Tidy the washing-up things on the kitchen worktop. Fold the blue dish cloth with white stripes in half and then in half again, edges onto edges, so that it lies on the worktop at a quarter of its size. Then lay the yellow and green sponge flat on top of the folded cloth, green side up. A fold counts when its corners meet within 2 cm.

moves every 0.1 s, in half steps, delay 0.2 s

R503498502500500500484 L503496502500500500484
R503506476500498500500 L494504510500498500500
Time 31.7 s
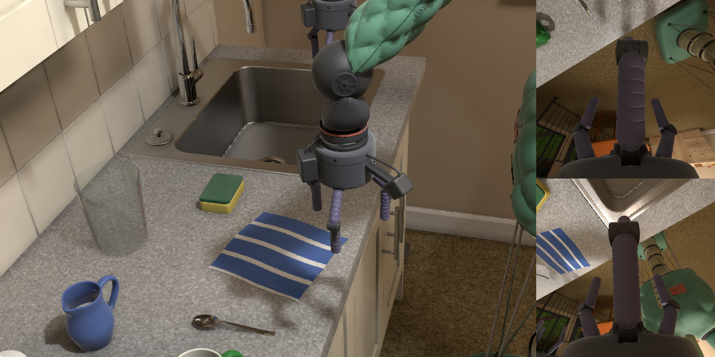C535 R524655567500600500531500595102e595547590 L518661447500600500531500595102e584541452

R500518437500492500470 L481516524500492500470
R498530401500488500500 L468530535500488500500
R498538382500486500460 L463538539500486500460
R498542378500486500460 L462540540499486502464
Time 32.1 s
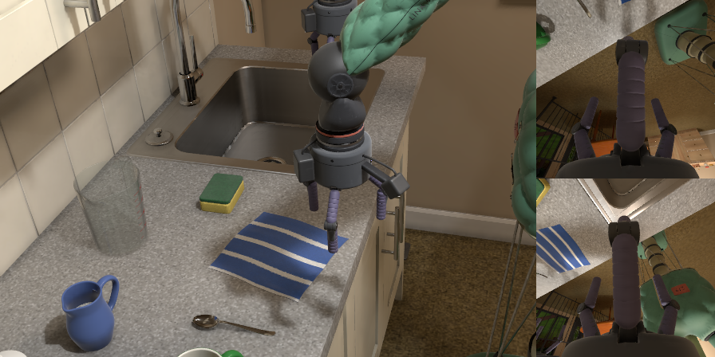C535 R524656562500600500529500596101e594548588 L517662449500600500529500596099e583542452

R498544378499486502461 L464540541499486502467
R500546379499486502500 L466540542499486502500
R499548381499486502488 L467542541500486500485
R499554381499486502500 L466546538500486500500
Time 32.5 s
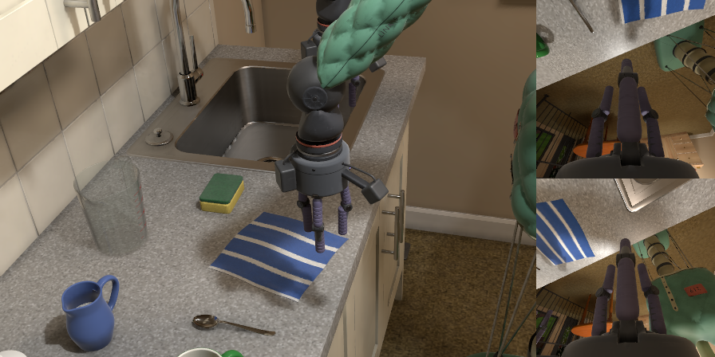C535 R522664542500600501522499598044e588553576 L510669456500600500522500598044e575547454

R499558383499484502500 L467548536502486501500
R500562386497484501500 L471552534501486503500
R500566391497486501500 L473554533499486502500
R500574398499486502500 L478556529499486502500
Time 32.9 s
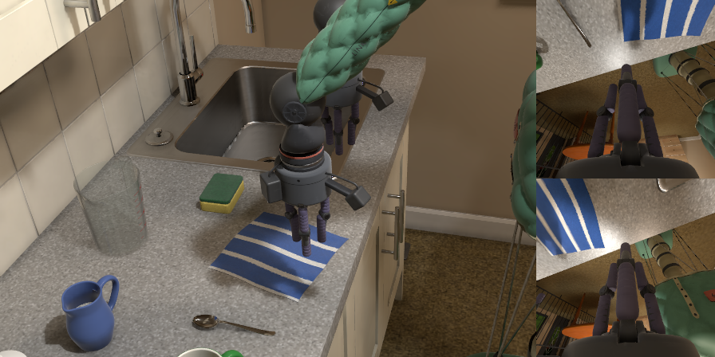C535 R522673522500600501513499599032e584561563 L504677462501600500513500599032e567554456

R499584407499486502500 L480558526499486502500
R501574428499488502500 L485548517499488502500
R501546459 L494528510
hold
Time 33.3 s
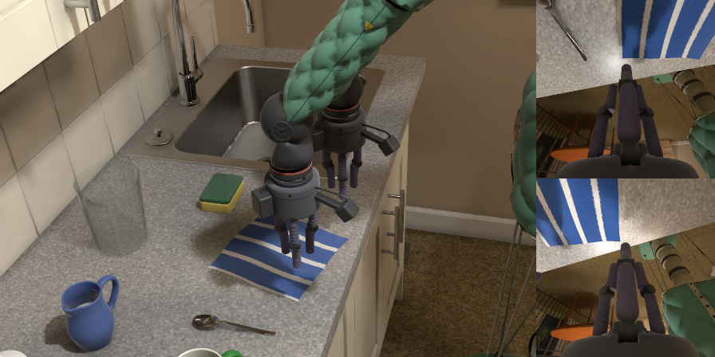C535 R521684507500600501506499600032e580572549 L500686466500600500506500600032e560561458

hold
hold
hold
R502498501
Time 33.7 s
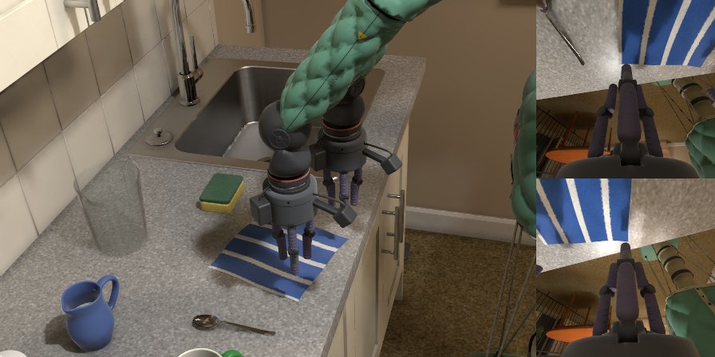C535 R521690502500600500503500600032e579578545 L499690467500600499503501600032e558564459

hold
R503496502
R503494502 L504494500
hold
L503494502
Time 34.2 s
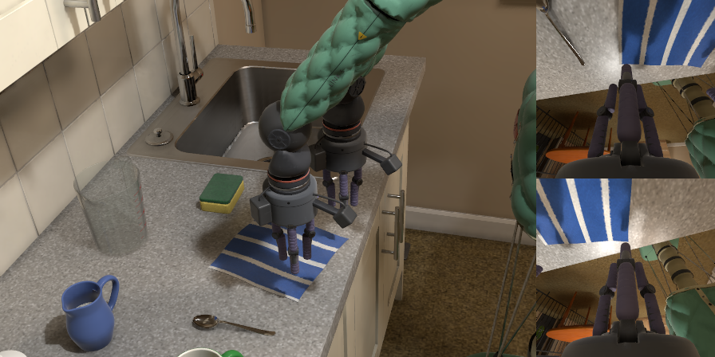C535 R521690502500600500503500600032e579578545 L499690467500600499503501600032e558564459

hold
hold
R503528499 L503528499
R502560497 L502560497
R504586498 L502586497
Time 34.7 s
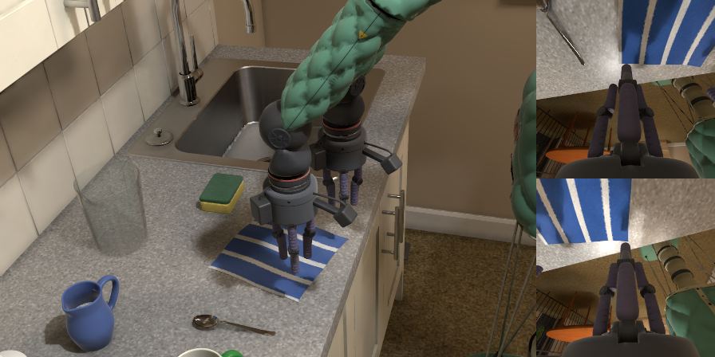C535 R521690502500600500503500600032e579578545 L499690467500600499503501600032e558564459

R499586497500502500500 L499586497
R503572499 L500572500502502501500
R503552502 L502552501
R503530502 L503530502
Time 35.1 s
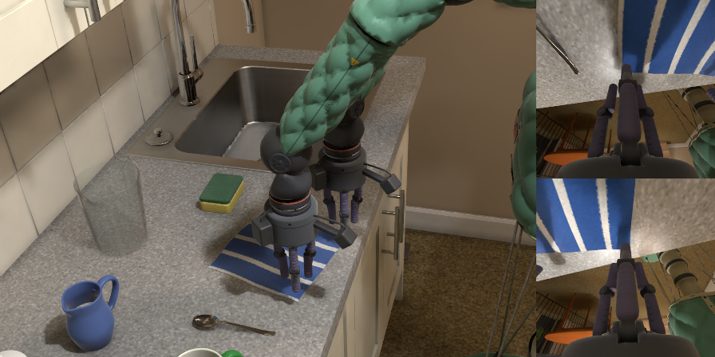C535 R521700501500600500503500600032e576586543 L499700466500600500503500600032e553572458

R503512502
hold
hold
R504502500500500500492 L506502501498500499492
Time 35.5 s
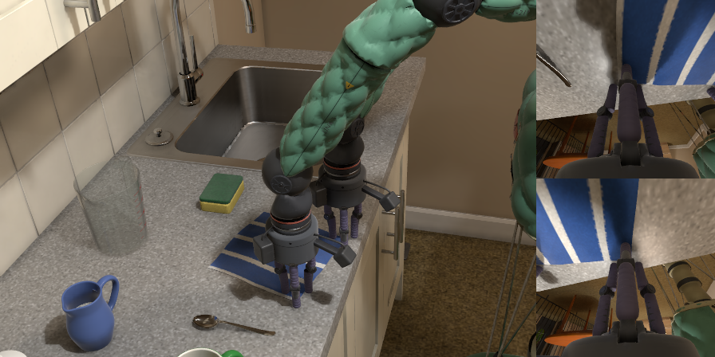C535 R521708501500600500504500600032e575591542 L498708466500600500504500600032e551577458

R507504500500500500484 L507502500498500499484
R508504498 L510504499
R511504497498500499477 L511504497500500500477
R511504497
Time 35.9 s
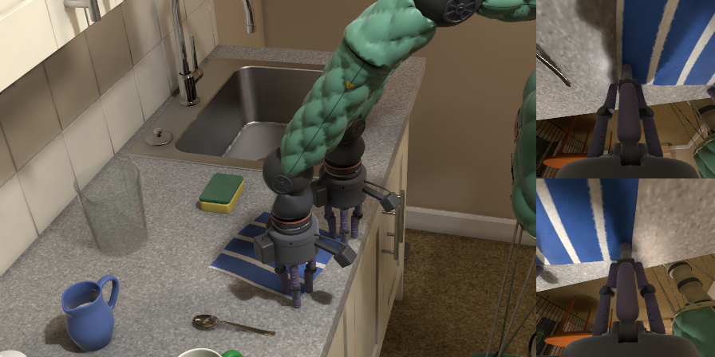C535 R521708501499600500504500600032e575591542 L498708466500600500504500600032e551577458

R513504498499500497490 L511504497500500500490
R510502499501500498495 L509502496498500499494
R512502500 L511500497
R510502499
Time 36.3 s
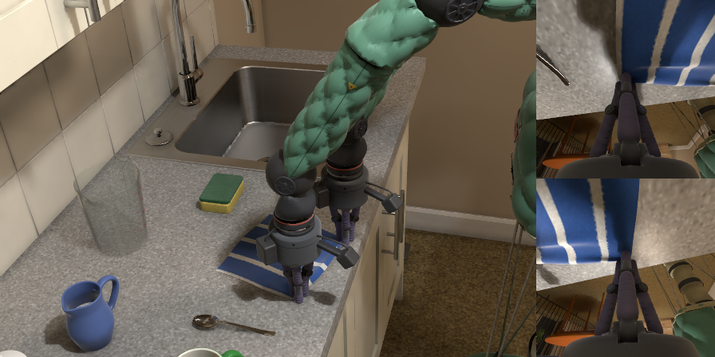C535 R522709500499600500504500600008e575591542 L499709466499600500504500600007e551577457

L506502501501500498493
L504502500501500498493
R505498503 L503496502500500500495
R502480504 L501480503
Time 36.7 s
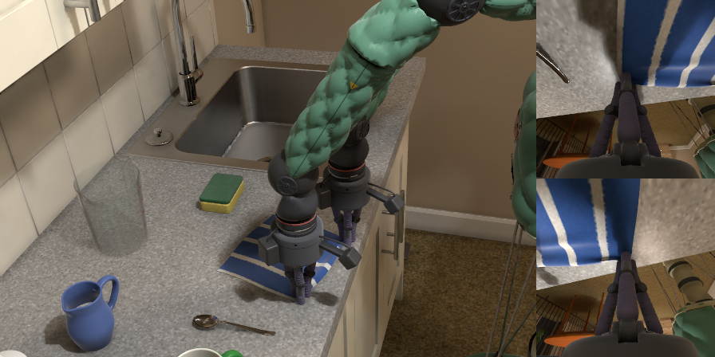C535 R522709500499600500504500600005e576591541 L500709465499600500504500600008e552577457

R499458506 L496458507
R486434512 L484434511
R477426519 L477424519
R480442518 L480442518
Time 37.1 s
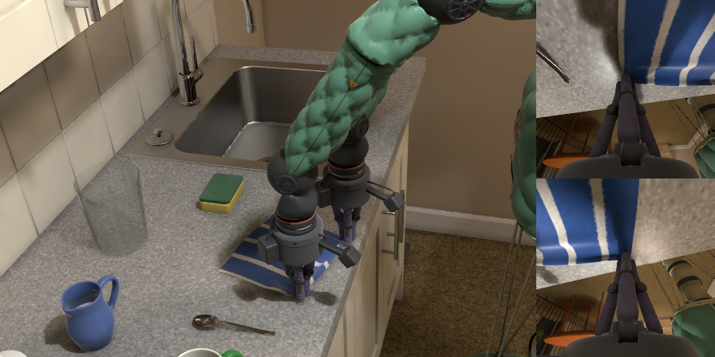C535 R523708500500600501504499600004e576589542 L500708465500600500504500600004e552575457

hold
hold
L500494500
L503494499500500500500
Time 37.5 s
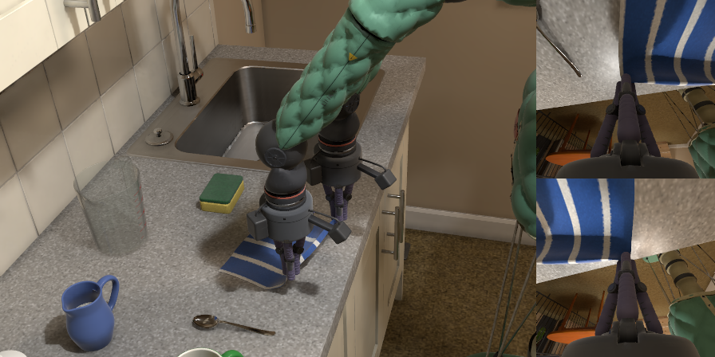C535 R519698503500600500504500600004e576584545 L496698468500600500504500600003e554570459

hold
hold
hold
hold
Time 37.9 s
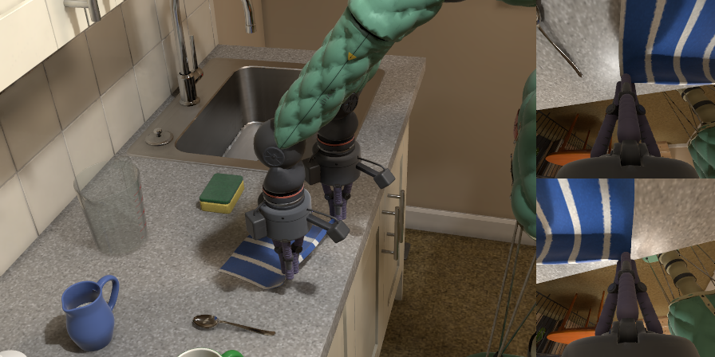C535 R519697503500600500504500600004e576584545 L496697468500600500504500600003e554570459

hold
R503496502
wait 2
R481480517 L481480517
R457466533 L456466532
R435462547 L433462546
R425474553 L426474554
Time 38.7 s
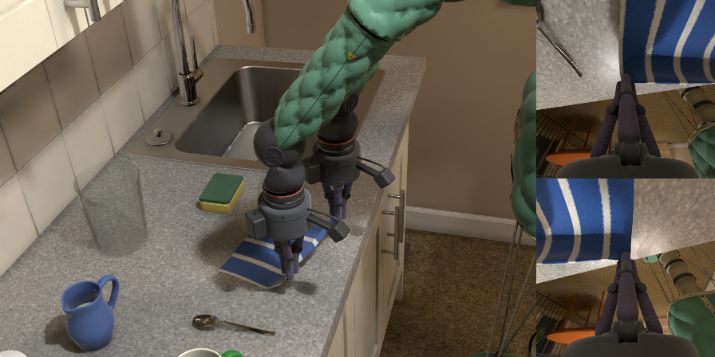C535 R518697503500600501504499600004e576584545 L496697468500600500504500600003e554570459

R424496555500498500500 L424496555500498500500
R426516551 L426516551
R433538546 L434538545
R443552541 L446552540
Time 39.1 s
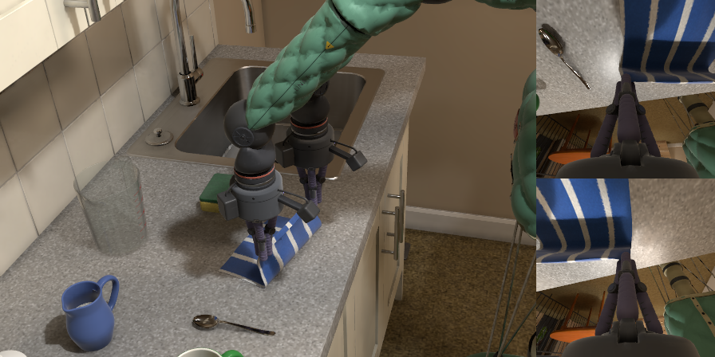C535 R508693510500600500504500600004e573588549 L486693475500600500504500600003e549573465

R461558530 L461558530
R473554521499500502521 L474552520499500502522
R488536512 L488536512
hold
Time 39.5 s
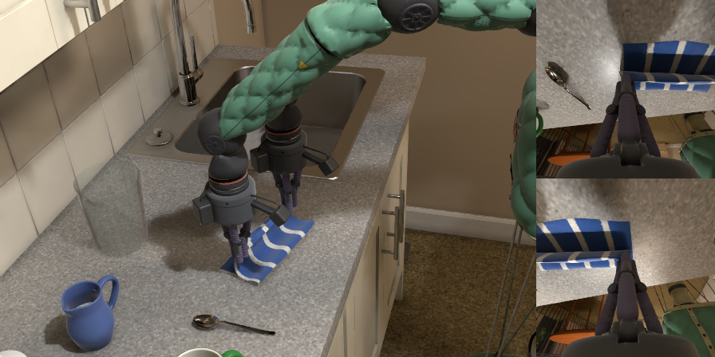C535 R497699517501600500503500600004e568602551 L474699482501600500503500600003e542585471

hold
R503498502
hold
hold
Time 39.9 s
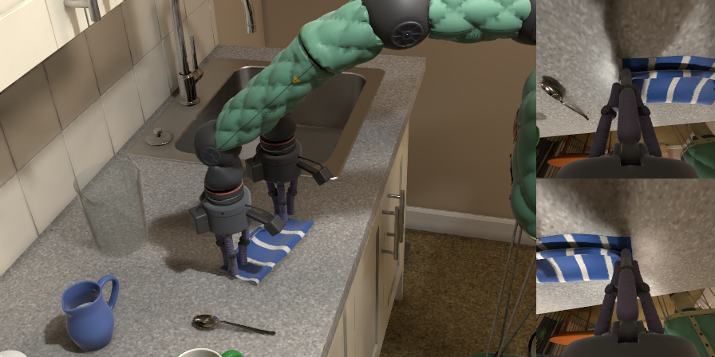C535 R494705519500600500503500600022e568608551 L472706484500600500503500600026e541590473

hold
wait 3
R506494501
L503494502
hold
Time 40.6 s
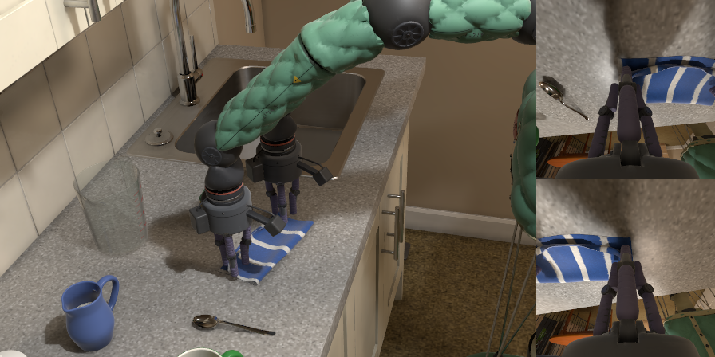C535 R494706519500600500503500600025e568608551 L472706484500600500503500600026e541590473

hold
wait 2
R489492510 L489492510
R477484519 L477488519
R479458520 L475482518500498500500
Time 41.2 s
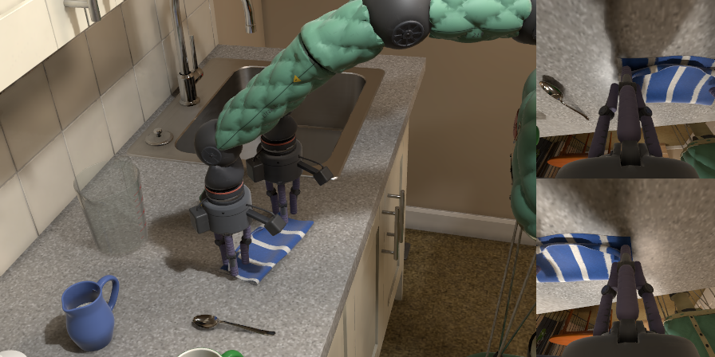C535 R494705519500600500503500600025e568608551 L472705484500600500503500600026e541590473

R493428517 L486476512500494500500
R512396512 L497470505502486501500
R530378513 L503466502503478499500
R550376518 L504464500503472499500
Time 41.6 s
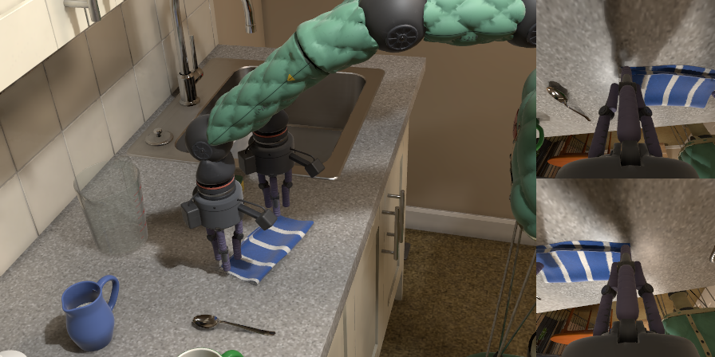C535 R490701521500600500503500600025e567608552 L468704486501600500502500600026e540592475

R565380524 L505464499502472497505
R582394530 L506460497501470498500
R598408535 L508458495501470498500
R613426537 L511456493501470498500
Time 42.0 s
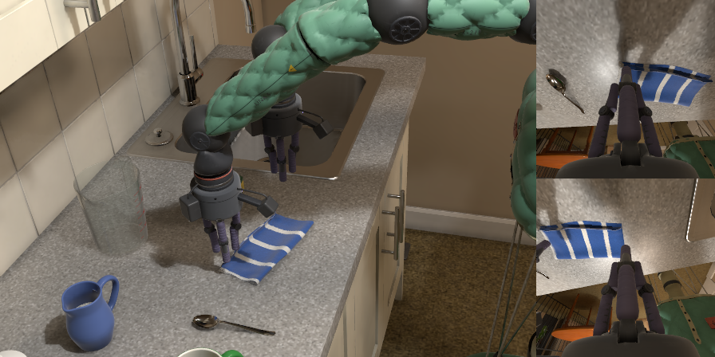C535 R496682523499600500503500600025e571586557 L468699486501600501489499599026e541589475

R621442539 L515458490504472498500
R626458542 L520462486504472498500
R630472544 L523470481504472498505
R632486543 L525482478501470498500
